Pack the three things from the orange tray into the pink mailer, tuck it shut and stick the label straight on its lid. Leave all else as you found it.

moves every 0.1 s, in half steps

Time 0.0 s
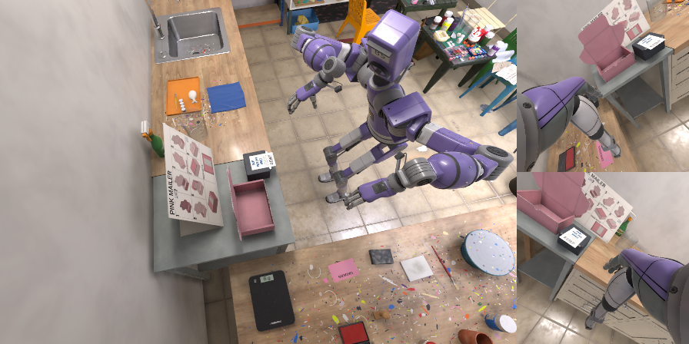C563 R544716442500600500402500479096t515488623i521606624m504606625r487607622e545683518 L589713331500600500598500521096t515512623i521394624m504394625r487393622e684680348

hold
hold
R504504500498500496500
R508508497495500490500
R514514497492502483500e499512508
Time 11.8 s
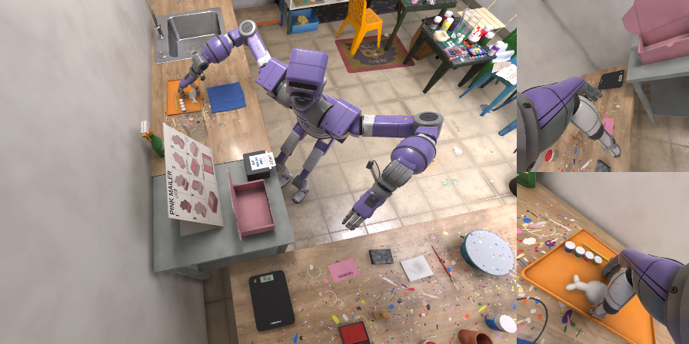C563 R391762513499600500402499481067t515506624i521588625m504588625r488589622e481694549 L585724321500600500568500573096t515512623i521394624m504394625r487393622e652687391

Rt500502500i500496500m500497500r500497500
Rt500505500i500494500m500495500r500495500
Ri500494500r500495500
Ri500495500m500495500r500495500
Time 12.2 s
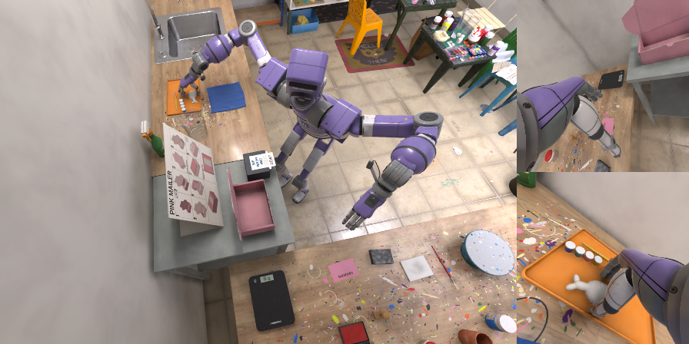C563 R392762513500600500402499481060t515509624i521582625m504584625r488584622e481694549 L585724321500600500568500573096t515512623i521394624m504394625r487393622e652687391

Rt500505500i500495500m500495500r500495500
Ri500495500m500495500r500495500
Rt500505500i500495500m500495500r500495500
Rt500505500i500495500m500495500r500495500
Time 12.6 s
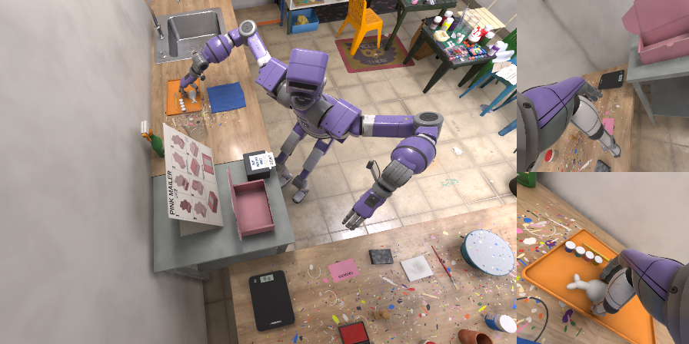C563 R392762513500600500402500481051t515511624i521576625m504578625r488578622e481694549 L585724321500600500568500573096t515512623i521394624m504394625r487393622e652687391

Rt500505500i500495500m500495500r500495500
Rt500505500i500495500m500496500r500495500
Rt500505500i500495500m500496500r500495500
Rt500501500i500495500m500495500r500495500
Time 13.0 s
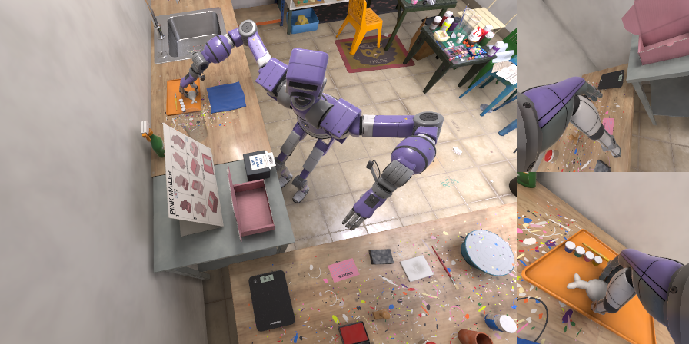C563 R392762513500600499402500481044t515513625i521572625m504573625r488571622e481694549 L585724321500600500568500573096t515512623i521394624m504394625r487393622e652687391

Rt501508499i500497499m500499499r500496500
Rt502522496i500490497m500496498
Rt503535491i500484495m500493497
Rt503536490i499482495m500491497
Rt503536489i499480494m500488497r500498500
Ri499479494
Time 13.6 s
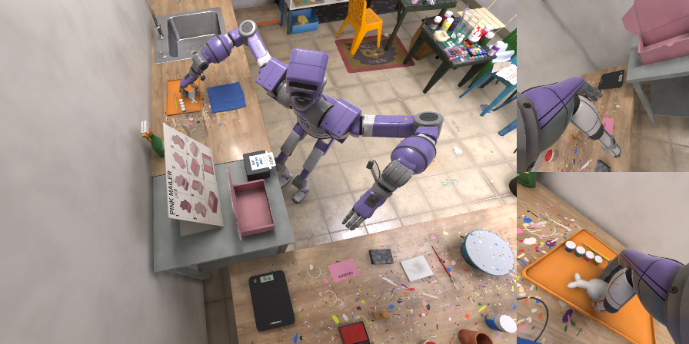C563 R392762513500600500402500481040t515517624i521571625m504573625r488568622e481694549 L585724321500600500568500573096t515512623i521394624m504394625r487393622e652687391

Rt503535490r500495498
Rr500494498
hold
Rt503536489r500498500
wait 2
R500492500
R500482500t502536489r501497499
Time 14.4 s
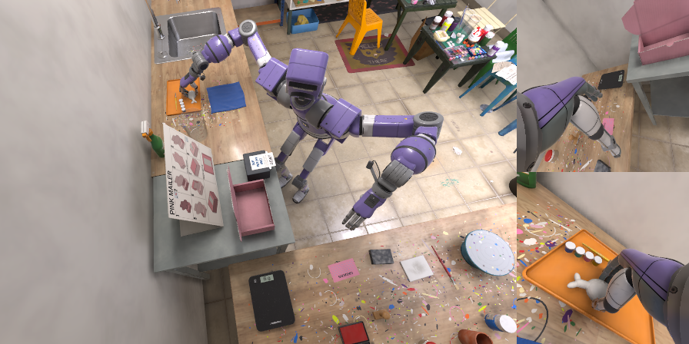C563 R392761513500600500402500481040t515517624i521571625m504573625r487566621e481694549 L585724321500600500568500573096t515512623i521394624m504394625r487393622e652687391

R498472502
R500462502
R502444502e510496503
R504428500e510496503
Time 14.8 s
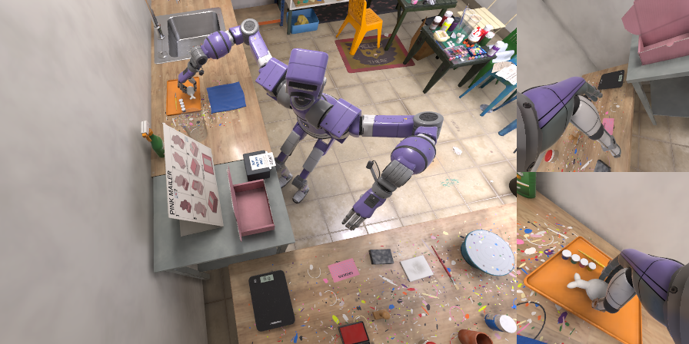C563 R392752513500600500402500481040t515517624i521571625m504573625r488566621e483693549 L585724321500600500568500573096t515512623i521394624m504394625r487393622e652687391

R502426500
R500434498
R498460498
R498486500
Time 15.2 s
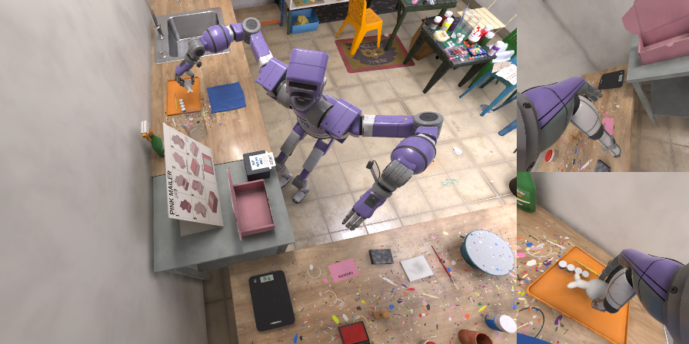C563 R392741513500600500402500481040t515517624i521571625m504573625r488566621e484692549 L585724321500600500568500573096t515512623i521394624m504394625r487393622e652687391

hold
R500500500
hold
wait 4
Re498512502
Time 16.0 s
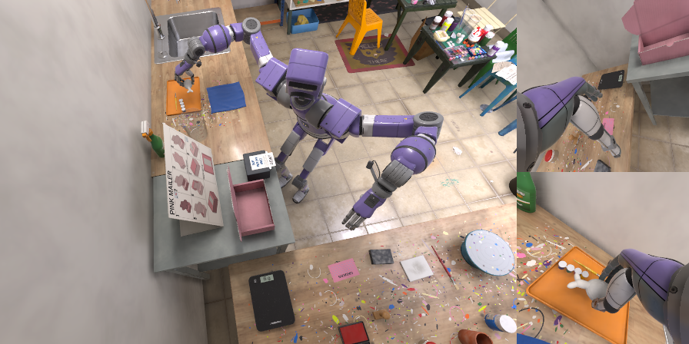C563 R392741513500600500402500481040t515517624i521571625m504573625r488566621e484692549 L585724321500600500568500573096t515512623i521394624m504394625r487393622e652687391

R502500502e497528506
Re493544509
Re491546507
Re490544505
